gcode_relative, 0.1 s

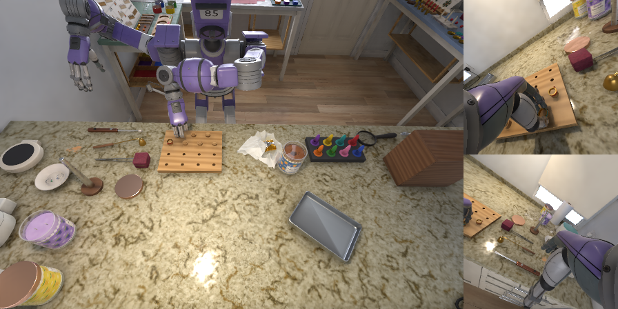R 297 -437 207, 0 0 -100, 99 -12 0, 96, tips 15 -12 123, 21 106 124, 4 106 125, -13 107 122. L 421 -147 37, 0 0 -100, -97 -26 0, 14, tips 15 -31 124, 24 -60 125, 6 -60 125, -10 -40 61. Base. Camera 1003 16 694, -57 6 -82, 5 100 4

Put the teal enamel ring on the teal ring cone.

T2 G91 G1 X0.0 Y0.0 Z0.0 A0.0 B0.0 C0.0 S0.0
